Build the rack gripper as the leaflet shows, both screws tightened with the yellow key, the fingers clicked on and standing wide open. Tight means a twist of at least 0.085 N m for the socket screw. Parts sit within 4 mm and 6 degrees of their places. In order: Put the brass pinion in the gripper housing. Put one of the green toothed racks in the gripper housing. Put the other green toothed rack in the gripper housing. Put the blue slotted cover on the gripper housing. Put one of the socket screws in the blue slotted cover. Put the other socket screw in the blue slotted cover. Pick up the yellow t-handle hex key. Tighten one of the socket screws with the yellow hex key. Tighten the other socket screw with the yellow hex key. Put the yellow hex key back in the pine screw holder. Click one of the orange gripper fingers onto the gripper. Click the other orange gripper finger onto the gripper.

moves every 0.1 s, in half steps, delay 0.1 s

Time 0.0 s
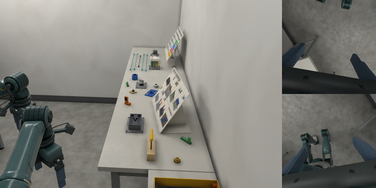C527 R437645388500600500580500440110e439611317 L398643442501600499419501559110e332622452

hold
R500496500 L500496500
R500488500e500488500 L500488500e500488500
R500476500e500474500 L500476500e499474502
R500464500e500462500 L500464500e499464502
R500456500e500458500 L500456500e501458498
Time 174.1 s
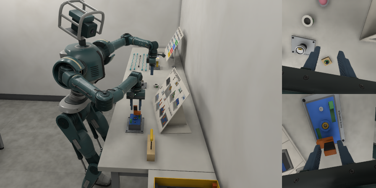C527 R499691574500600501400500505039e463642509 L531675681499600501494501400042e480623735

R478436453 L611534474499506497500e576484437
R456456416 L610536468499506497500
R448476391 L608538464501506498500
R447488386 L602540465501506498500
R448494389 L587538467499504497500
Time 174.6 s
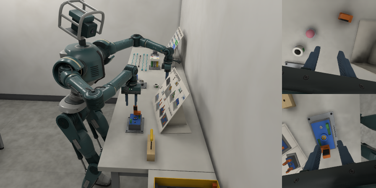C527 R492677558500600501400500506039e450635496 L561685673499600501489501401042e500621716

R445494392 L569532470499504497500
R444494391 L548524476
R443492388 L530516483499502497500
R445490389 L514508492
R444488394
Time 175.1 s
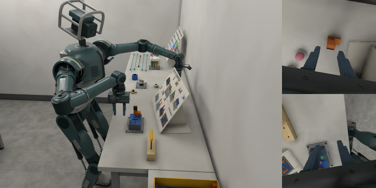C527 R476675527500600501400500505039e417632483 L577693666500600501485501401042e511626699

R453490406
R463494424
R477496447
R485494467
R492496483
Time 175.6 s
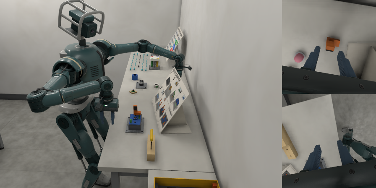C527 R465672505500600501400500505039e394629483 L578693666500600501485501401042e511626699

hold
hold
hold
L501508498
L499520497500498500500
L498536496
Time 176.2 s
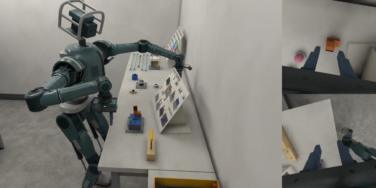C527 R464672503500600501400500505039e393629483 L578694666501600501485501401042e511626698

L499548497500498500500
L500552500
L500544500
L500534500
L501524498
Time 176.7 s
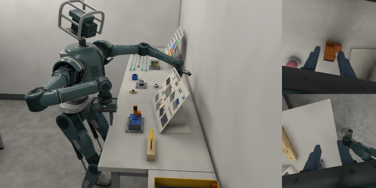C527 R464672503500600501400500505039e393629483 L577705665500600501487501401042e512632697

L500514500500500500460
L500506500500500500460
L500500500500500500462
hold
hold
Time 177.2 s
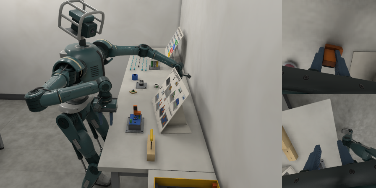C527 R464672503500600501400500505039e393629483 L577709665500600501487501401023e512634696

hold
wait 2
L499484502
L496468502
L484448506500502500500
L465438514500506500500
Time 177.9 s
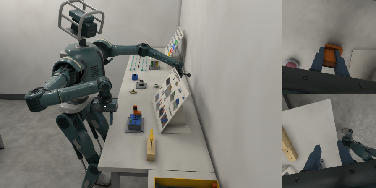C527 R464672503500600501400500505039e393629483 L577706666500600501487501401023e512632697

L434440529500514500500
L409450542501520503500
L393464549501522503500
L389476548499522502500
L387480547499524502500
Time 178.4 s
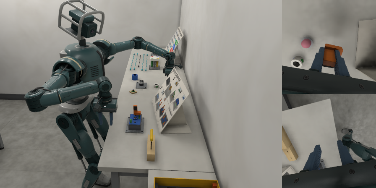C527 R464672503500600501400500505039e393629483 L558691674501600501473501404023e499624719

L385478543501526503500
L382476529501528503500
L378472513501530503500
L380470488501534503500
L388470464499538502500
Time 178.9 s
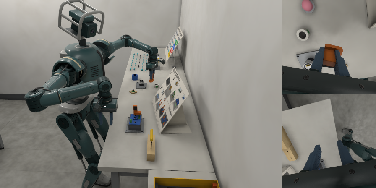C527 R464672503500600501400500505039e393629483 L526685683501600501450501413023e474627738

L409472435499540502500
L429478410501538503500
L453482392501534503500e588466451
L473484381499532502500e607452428
L485484374499528502500
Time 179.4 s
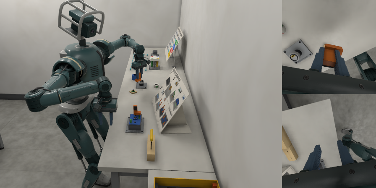C527 R464672503500600501400500505039e393629483 L504678665501600501424502435023e479624735

L490486370499524502500
L491488369499524502500
L493488370499524502500
L495486369497524501500e563468367
L500484370497524501500
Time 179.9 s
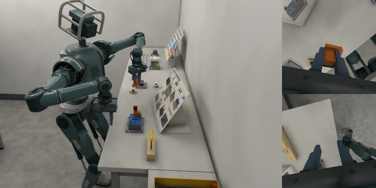C527 R464672503500600500400500505039e393629483 L500674631501600501410501456023e506614705

L500484372498524499500
L500488372498524499500
L500490370499524502500
L498492369499524502500
L496494365497524501500
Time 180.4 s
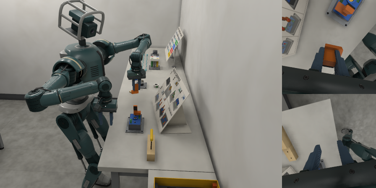C527 R464672503500600500400500505039e393629483 L500670597501600501403501477023e514609670

L495498366498522499500
L496514372498522499500
L496532379497522501500
L497554408497518501500
L497566437498512499500
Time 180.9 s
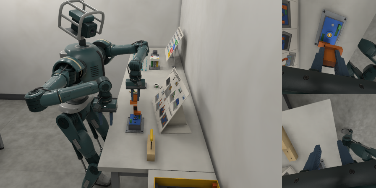C527 R464672503500600500400500505039e393629483 L499672563500600501400500498023e508614637

L500564467498506499500
L501554484
L502538494
L499524497
L499512497
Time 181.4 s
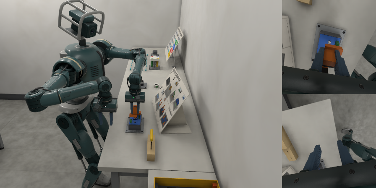C527 R464672503500600501400500505039e393629483 L499687554501600500400501504023e505623628

hold
L500500500
hold
hold
L500504500
L498508499498502499500
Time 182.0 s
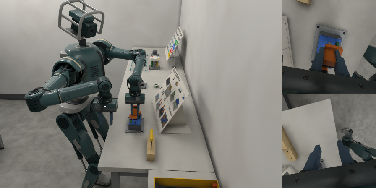C527 R464672503500600501400500505039e393629483 L499689554501600500400501504023e505623628

L499510497
L499510497
L498508499
L500506500
L500506500
